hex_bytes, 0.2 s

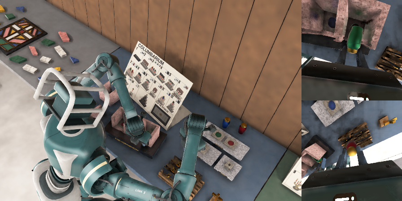R 207 1101 672, 0 100 -1, 55 0 -84, 28. L 3 1229 801, 13 97 21, 86 -1 -51, 28. Base. Camera 1308, 3 75 66, 100 -4 0

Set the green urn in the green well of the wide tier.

800800800800800800CDD8427F86EC800800800E4E800800800
